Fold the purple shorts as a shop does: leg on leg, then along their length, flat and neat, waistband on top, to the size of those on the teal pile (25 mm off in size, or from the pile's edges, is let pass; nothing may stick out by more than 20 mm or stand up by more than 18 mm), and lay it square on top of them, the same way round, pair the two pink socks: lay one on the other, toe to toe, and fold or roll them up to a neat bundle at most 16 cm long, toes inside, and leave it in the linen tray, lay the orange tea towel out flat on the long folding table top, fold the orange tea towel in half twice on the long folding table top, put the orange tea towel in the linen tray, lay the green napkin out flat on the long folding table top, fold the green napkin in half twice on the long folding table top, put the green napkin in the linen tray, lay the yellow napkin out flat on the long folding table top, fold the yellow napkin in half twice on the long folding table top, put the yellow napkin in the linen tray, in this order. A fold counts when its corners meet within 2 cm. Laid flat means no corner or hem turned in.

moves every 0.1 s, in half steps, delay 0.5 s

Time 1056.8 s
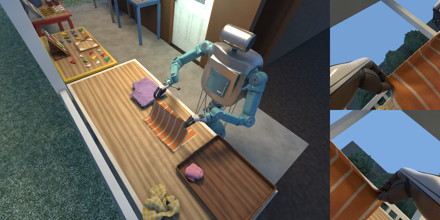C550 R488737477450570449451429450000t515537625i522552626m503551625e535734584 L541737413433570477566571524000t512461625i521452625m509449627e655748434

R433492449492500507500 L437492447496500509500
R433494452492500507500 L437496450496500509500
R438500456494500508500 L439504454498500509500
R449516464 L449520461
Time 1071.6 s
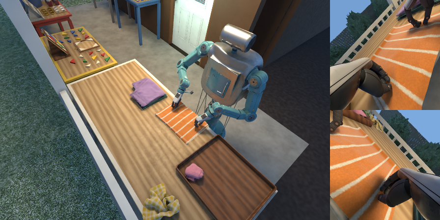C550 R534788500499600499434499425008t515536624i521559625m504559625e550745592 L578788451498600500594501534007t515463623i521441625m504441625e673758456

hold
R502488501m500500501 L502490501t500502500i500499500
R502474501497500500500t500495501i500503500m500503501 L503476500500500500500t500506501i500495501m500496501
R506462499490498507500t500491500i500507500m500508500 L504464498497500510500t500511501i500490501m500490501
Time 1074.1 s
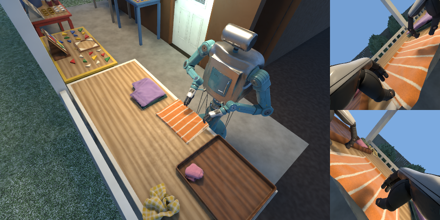C550 R561775499477592469446462425030t515525624i521569625m504569625e573751605 L597777455464592487587538531036t515479624i521428625m504428625e710750470

hold
hold
hold
hold
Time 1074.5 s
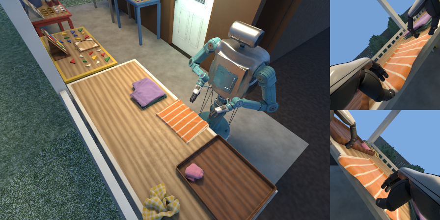C550 R571775505477592469446461425030t515525624i521569625m504569625e580751610 L607776462464592487587539531036t515479624i521428625m504428625e717750474

hold
hold
R503504500496502502500 L503508500497496508500
R506510499494502505500 L506516499492494517500
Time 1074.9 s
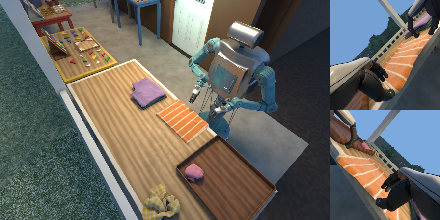C550 R570775505477592469446462425030t515525624i521569625m504569625e580751609 L606777461464592487587538531036t515479624i521428625m504428625e717750474

R511514498488502509500 L507526500489490524500
R514516498486504512500 L508532499486488532500
R514518498486504512500 L510536500485486534500
R513518500484504511500 L512536501484488531500
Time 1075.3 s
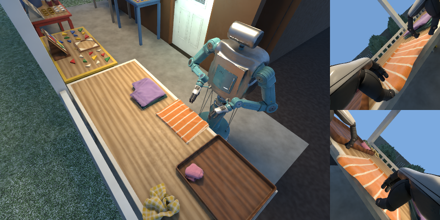C550 R570775505477592469446461425030t515525624i521569625m504569625e580751610 L606777461463592487587539531036t515479624i521428625m504428625e717750476

R510514500488504509500 L508530503488490526500
R508510499492504507500 L506520502491492518500
R504504498495502504500 L503510500494496511500
hold
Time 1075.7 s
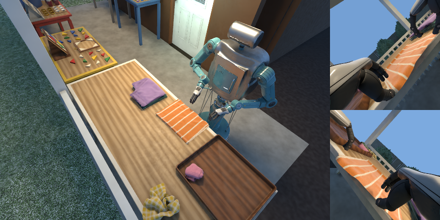C550 R572778504470588462447452430030t515525624i521569625m504569625e587752612 L607782460448582476575557533036t515479624i521428625m504428625e720749498

hold
hold
hold
hold
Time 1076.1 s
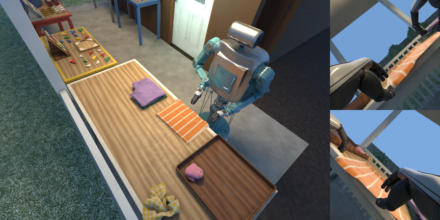C550 R574780504464583457448444436030t515525624i521569625m504569625e592753613 L608787460437570467562571533036t515479624i521428625m504428625e712747517

L500498500
L499498502
hold
hold
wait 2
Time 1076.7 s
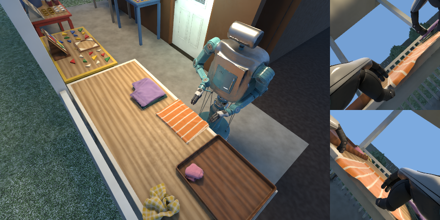C550 R574780503464582456448443436030t515525624i521569625m504569625e592753613 L608787460437570466561572533036t515479624i521428625m504428625e712747517

Le508502489
hold
Le510502483
hold
L500500500e509502484
hold
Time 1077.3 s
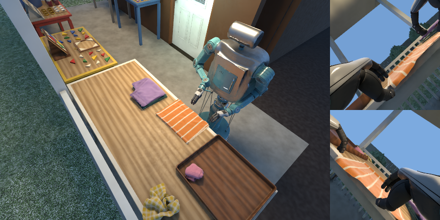C550 R574780503464582456448443436030t515525624i521569625m504569625e592753613 L608787460437570466561572533036t515479624i521428625m504428625e713748516

Le508500486
Le508500483
hold
Le507502488
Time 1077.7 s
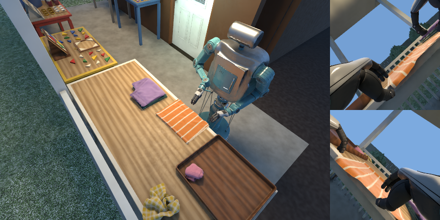C550 R574780503464582456448443436030t515525624i521569625m504569625e592753613 L608787460437570466562572533036t515479624i521428625m504428625e714748513

Le509502482
L499508502497500508500
L496516502494500515500
L494526501488500523500
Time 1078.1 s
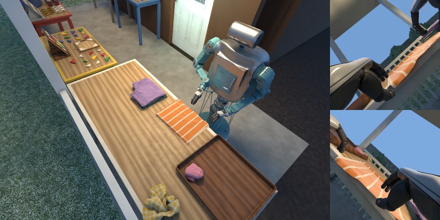C550 R574780503464582456448443436030t515525624i521569625m504569625e592753613 L608787460437570466562572533036t515479624i521428625m504428625e716748511

L488530499484498531500
L485526496482500534500e466528439
L482518494483500530500
L475510486488500519500
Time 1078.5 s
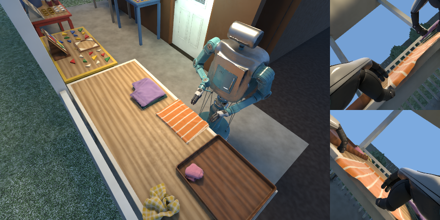C550 R574780504464582456448443436030t515525624i521569625m504569625e592753613 L608788461434567465559574532036t515479624i521428625m504428625e717749505

L466504482e463516472
L463502479
L468500479
L481492488
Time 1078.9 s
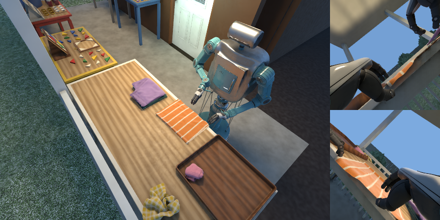C550 R574780503464582456448443436030t515525624i521569625m504569625e592753613 L605792460422547458541588522036t515479624i521428625m504428625e711754493

L496480499
L506474505
L511476506
L506486505
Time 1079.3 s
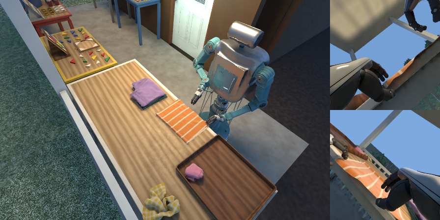C550 R574780503464582456448443436030t515525624i521569625m504569625e592753613 L598793456420541457536591519036t515479624i521428625m504428625e704757489

hold
L500498500
hold
hold
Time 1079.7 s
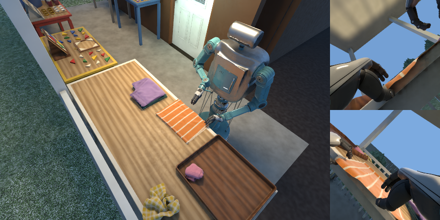C550 R574780503464582456448443436030t515525624i521569625m504569625e592753613 L597789456420541457536591520036t515479624i521428625m504428625e706756490

L502502501t500498500i500501500m500502500
L503504502t500494500i500504500m500505500
L506506505m500505500
L509506504502502501500t500495500i500504500m500505500
L511506506t500496500i500504500m500505500
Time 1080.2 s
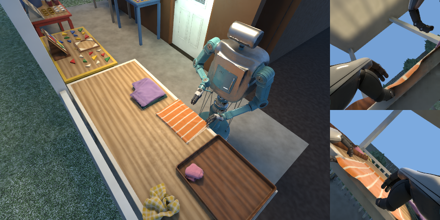C550 R574780503464582456448443436030t515525624i521569625m504569625e592753613 L598788456420541457536591520036t515479624i521428625m504428625e707756490

L508506506t500496500i500504500m500505500
L506504505499500502500t500496500i500504500m500505500
L505502504t500496500i500504500m500505500
Lt500496500i500504500m500505500
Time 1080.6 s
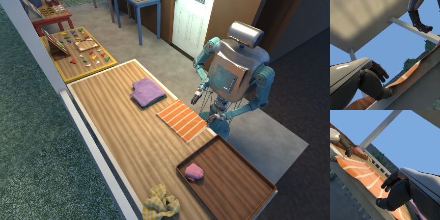C550 R574780503464582456448443436030t515525624i521569625m504569625e592753613 L599789457419541457536591520026t515473624i521432625m504433625e708756490

Lt500496500i500505500m500506500
Lt500496500i500505500m500506500
Lt500496500i500505500m500506500
Lt500495500i500505500m500506500
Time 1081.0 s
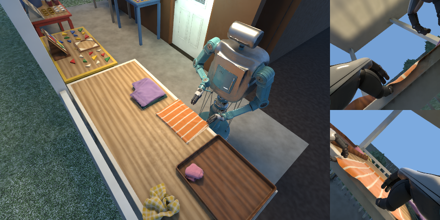C550 R574780503464582456448443436030t515525624i521569625m504569625e592753613 L600790458419540457535592519016t515469624i521437625m504439626e708756490

Lt499495500i500505500m500506500
Lt499495500i500505500m500505500
Lt500494500i500506500m500504499
Lt500492499i500507499
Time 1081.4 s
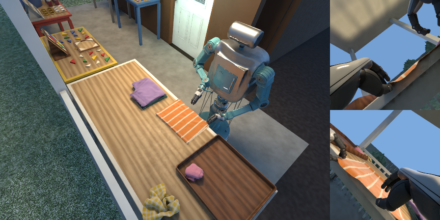C550 R574780503464582456448443436030t515525624i521569625m504569625e592753613 L601790458419540458535592519004t516464624i521442625m504447626e708756490

Lt500495498i500504498
Lt501487496i499508497m501506497
Lt502479492i498512495m501508496
L501498498501500498500t502474490i498514494m501509495
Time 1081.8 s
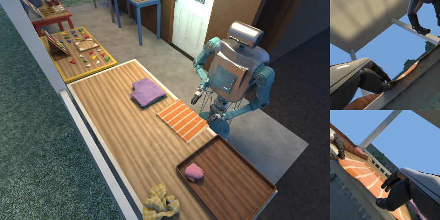C550 R574780503464582456448443436030t515525624i521569625m504569625e592753613 L601790458419540457535592519000t515462626i521446626m504451627e708756490

L501492498501500496500
L498484499503500492500t503474490
L498476496506500489500
L496472495507500488500
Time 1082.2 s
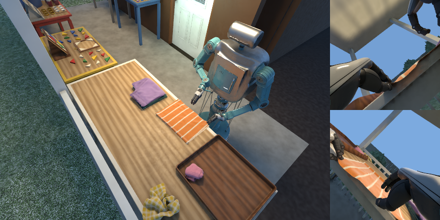C550 R574780503464582456448443436030t515525624i521569625m504569625e592753613 L601790458419540457535592519000t515462626i521450625m504452626e708756490

L496468495507500488500
L498470496506500489500
L498476496503500492500
L498486499502500494500
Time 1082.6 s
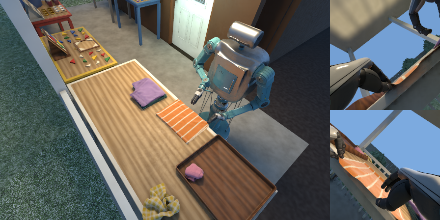C550 R574780503464582456448443436030t515525624i521569625m504569625e592753613 L600787457421546459540589522000t514462626i519450625m504452626e711754492

hold
L500498500
hold
hold
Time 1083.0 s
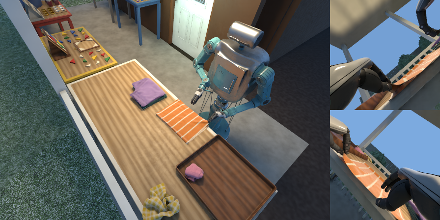C550 R574780504464582456448443436030t515525624i521569625m504569625e592753613 L600781456425553460547585525000t513462626i519450625m504452626e713753497

R508502489495498504500 L498492499501502498500
R516502475488494509500 L498482499501506496500
R521506463482492514500 L498472499502510494500
R520508457478492516500e514512475 L497464498503514492500
R520508460477490518500 L492458497504514491500
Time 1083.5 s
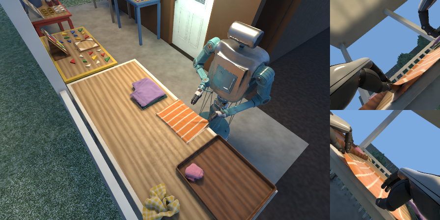C550 R574780503464582456448443436030t515525624i521569625m504569625e592753613 L600781457426554461548584526000t513462626i519450625m504452626e713753498

R518508463477490518500 L491456496504514491500
R511508468484492511500 L488456499504512491500
R508506473492496504500 L486454499504510491500
R501504478 L480454503503506490500
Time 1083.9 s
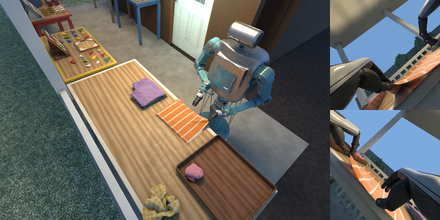C550 R577781496459573445457432441030t515525624i521569625m504569625e596755609 L599775456426558467553581523000t513462626i519450625m504452626e715752497

R499506482 L478454503503506490500
R498506486 L480462503503504492500
R497504490 L484474501502504494500
L492486501
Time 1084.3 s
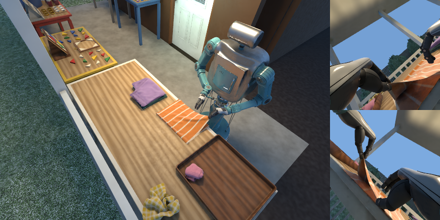C550 R580782489457563435466422447030t515525624i521569625m504569625e596757604 L597766456428564475561577521000t513462626i519450625m504452626e713752498

hold
hold
hold
hold
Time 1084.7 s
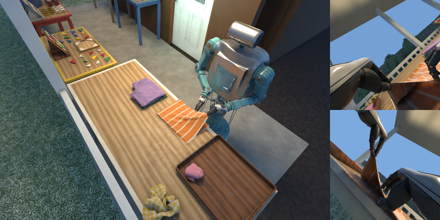C550 R580783486457562435466422448030t515525624i521569625m504569625e596758601 L593759457431569479566572520000t513462626i519450625m504452626e705755503

hold
R492500494t500495500i500505500m500505500
R484498488t500493500i500507500m500507500 Le502500494
R474496481 L501502498501500498500
R470496480500498500500 Le506500489
R467496480
R466496485 L502502501
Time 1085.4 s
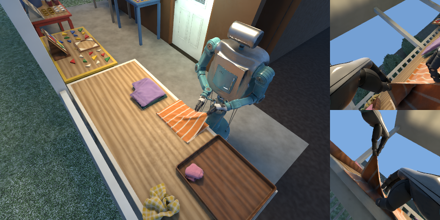C550 R579783486457562435466422448030t515524624i521569625m504570625e596758600 L593758457431569479566572520000t513462626i519450625m504452626e704755503

R470496487499500502500 L503504500
R473498492 L503506500
R481498498 L503506500
R485498504 L503506500
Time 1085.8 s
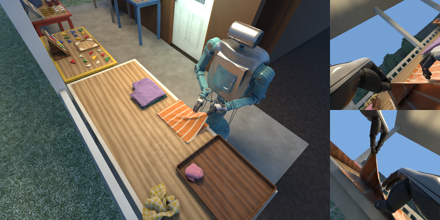C550 R574782482457562435466422448043t515518624i521576625m504576625e593758597 L593758457432570479567572520000t513462626i519450625m504452626e705755502

R488500509500502500500 L503506500500498500500
R489502512500504500500 L503508500500496500500
R488502516500504500500 L503510500500496500500
R486500519500504500500 L506512499502496501500
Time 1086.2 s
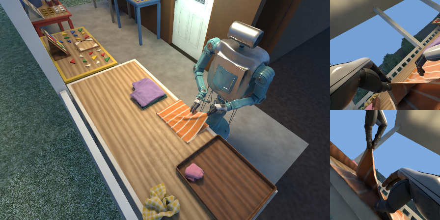C550 R568782480457562434467421448044t515518624i521576625m504576625e590758596 L593759457432570479567572520000t513462626i519450625m504452626e706755501

R483500520500504500500 L506514499500496500500
R482500521500504500500 L506514499500496500500
R481498526500504500500 L504514501500496500500
R480498527500504500500 L506514499500496500500
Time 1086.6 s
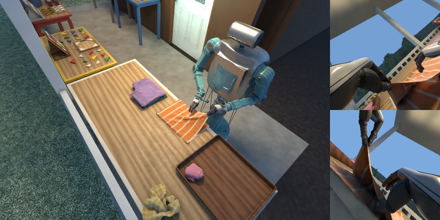C550 R565782482456562435466421448044t515518624i521576625m504576625e590757597 L594761457432570478566572521000t513462626i519450625m504452626e707755503

R478500529500504500500 L506514499500496500500
R478500529500504500500 L504516501500496500500
R478500529500504500500 L504518501500496500500
R478502526500504500500 L506516499500496500500
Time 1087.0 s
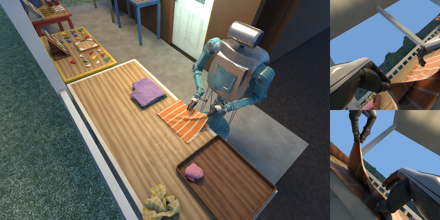C550 R561782486454562436465421449044t515518624i521576625m504576625e589756601 L595764456432570477566572523000t513462626i519450625m504452626e708754504

R478502526500504500500 L506514499500496500500
R479500524500504500500 L503514500500496500500
R481498526500504500500 L503516500501496498500
R482498524500504500500 L503514500501496498500
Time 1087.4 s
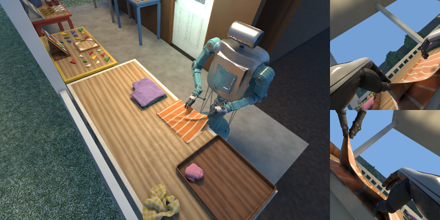C550 R557782492453562437463421450044t515518624i521576625m504576625e587754606 L596767457433570475565572525000t513462626i519450625m504452626e709753505

R482500524500504500500 L506514499500496500500
R483500522500506500500 L506514499500496500500
R483500522 L503514500500496500500
R482500524500504500500e488490516 L503512500500494500500
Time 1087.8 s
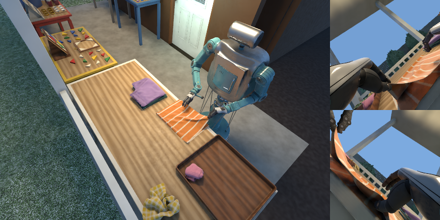C550 R553782498451562439462422451044t515518624i521576625m504576625e586753610 L597770456433570473564572527000t513462626i519450625m504452626e709753507

R481500526500504500500 L503512500
R482500524500504500500 L503512500500496500500
R484500525500504500500 L503512500500496500500
R484500525500506500500 L503512500500496500500
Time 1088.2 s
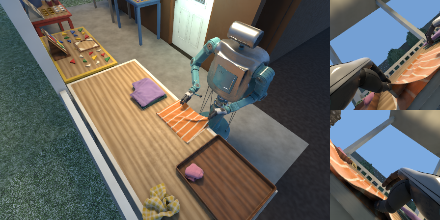C550 R549782503449562440460422453044t515518624i521576625m504576625e585751613 L598773456434570471563572529000t513462626i519450625m504452626e709752508

R484500525 L503512500500496500500
R483502522500504500500 L503512500500496500500
R486500519 L503508500500496500500
R490500513 L503506500
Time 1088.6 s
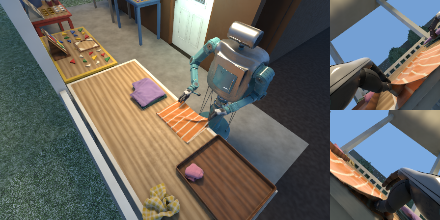C550 R545782508448562442459422454044t515518624i521576625m504576625e583749617 L599776456435570469562572531000t513462626i519450625m504452626e708752510

R495500506499502502500 L501504498
hold
hold
hold
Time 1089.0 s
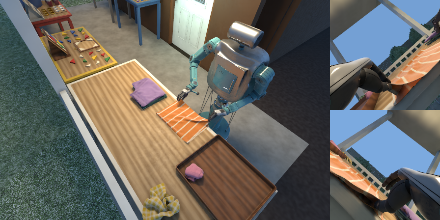C550 R541782513446562443457422455044t515518624i521576625m504576625e582747620 L599778456436570467561572533000t513462626i519450625m504452626e708752511

R503502502t500505500i500495500m500495500
R505502504
R505504506501500498500t500505500i500495500m500495500
R505506506t500504500i500495500m500495500
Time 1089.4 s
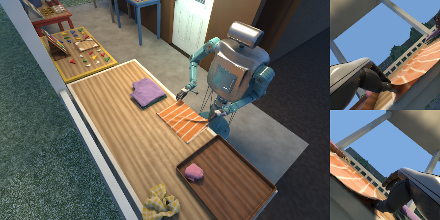C550 R540782514445561444457421456044t515518624i521576625m504576625e582747620 L599779456436570467561572533000t513462626i519450625m504452626e708752511

R507506508t500504500i500495500m500495500
R508506506i500495500m500495500
R508504506t500504500i500495500m500495500
R507506508502502501500t500504500i500495500m500495500
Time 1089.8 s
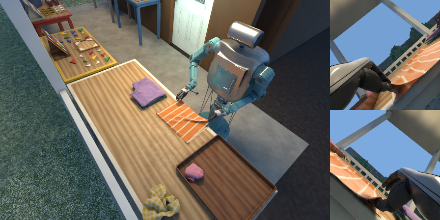C550 R541782515445562444457421456035t515522624i521572625m504572625e583746621 L599779456436570467561572533000t513462626i519450625m504452626e708752511

R505504506t500504500i500495500m500494500
R502504504t500504500i500494500m500494500
Rt500504500i500494500m500494500
Rt500504500i500494500m500494500
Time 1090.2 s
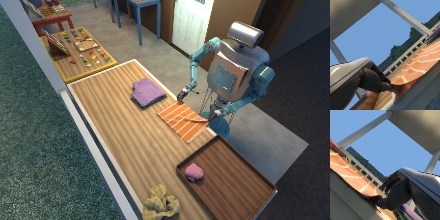C550 R543783516445562444457422455025t515526624i521566625m504566626e584746622 L599779456436570467561572533000t513462626i519450625m504452626e708752511

Rt500504500i500494500m500494500
Rt500504500i500494500m500494500
Rt500505500i500494499m500494499
Rt500505500i500493498m500494499
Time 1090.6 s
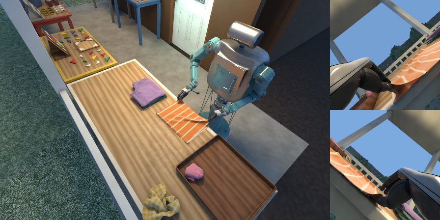C550 R543784517444562445457422455014t515531624i521559626m504559626e584746622 L599779456436570467561572533000t513462626i519450625m504452626e708752511

Rt500505500
Rt500506500
Rt500507498
Rt501515494i499490496m501494497
